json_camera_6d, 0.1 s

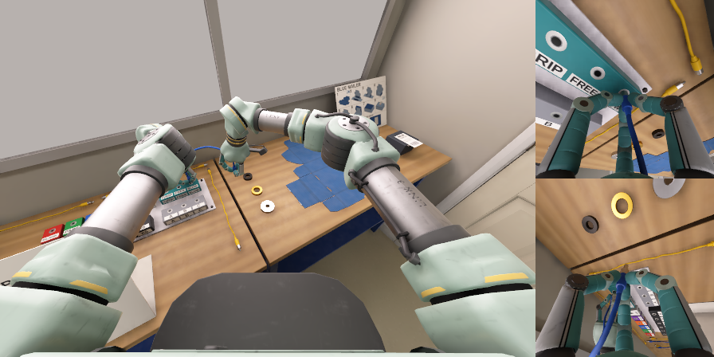R -124 -32 661, -20 56 80, -45 68 -58, 7, tips 0 -15 144, 9 4 142, -9 4 143. L -341 5 776, 17 61 78, -28 -73 63, 7, tips 0 13 143, 9 -6 142, -9 -6 142. Base. Head 0 46. Camera 624, 0 -69 -72
{"right": {"position": [-0.124, -0.032, 0.661], "rotation": [0.873, 0.473, -0.118, -0.447, 0.679, -0.582], "gripper": 0.007, "thumb": [0.000, -0.015, 0.144], "index": [0.009, 0.004, 0.142], "middle": [-0.009, 0.004, 0.143]}, "left": {"position": [-0.341, 0.005, 0.776], "rotation": [-0.946, 0.321, -0.048, -0.279, -0.728, 0.626], "gripper": 0.007, "thumb": [0.000, 0.013, 0.143], "index": [0.009, -0.006, 0.142], "middle": [-0.009, -0.006, 0.142]}, "base": [0.000, 0.000, 0.000], "head": [0.001, 0.800]}

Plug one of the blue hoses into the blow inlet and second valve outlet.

{"right": {"position": [-0.124, -0.032, 0.661], "rotation": [0.873, 0.473, -0.118, -0.447, 0.679, -0.582], "gripper": 0.018, "thumb": [0.000, 0.012, 0.125], "index": [-0.013, -0.016, 0.120], "middle": [0.010, -0.015, 0.126]}, "left": {"position": [-0.341, 0.004, 0.775], "rotation": [-0.946, 0.322, -0.046, -0.278, -0.729, 0.626], "gripper": 0.000, "thumb": [0.000, 0.007, 0.140], "index": [0.001, -0.001, 0.137], "middle": [-0.001, -0.001, 0.137]}, "base": [0.000, 0.000, 0.000], "head": [0.002, 0.800]}
